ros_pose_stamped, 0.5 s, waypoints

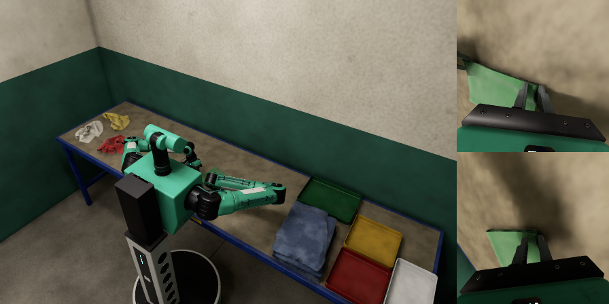R 410 -86 35, 40 -7 -91, -90 16 -41, 22. L 456 142 38, -7 -38 -92, 17 91 -39, 22. Base. Camera -679 -877 1470, 64 44 -63, 57 -82 0
right_pose: {position: {x: 0.4097, y: -0.0860, z: 0.0348}, orientation: {x: -0.627, y: 0.750, z: -0.161, w: 0.133}}
right_gripper: {position: 0.0220}
left_pose: {position: {x: 0.4555, y: 0.1424, z: 0.0380}, orientation: {x: -0.088, y: -0.976, z: 0.197, w: 0.017}}
left_gripper: {position: 0.0221}
base: {forward: 0.0000, left: 0.0000, turn_left: 0.000}

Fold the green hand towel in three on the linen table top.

right_pose: {position: {x: 0.3961, y: -0.0829, z: 0.0387}, orientation: {x: -0.634, y: 0.760, z: -0.112, w: 0.093}}
right_gripper: {position: 0.0266}
left_pose: {position: {x: 0.4574, y: 0.1576, z: 0.0421}, orientation: {x: -0.089, y: -0.984, z: 0.156, w: 0.013}}
base: {forward: -0.0001, left: 0.0000, turn_left: 0.000}
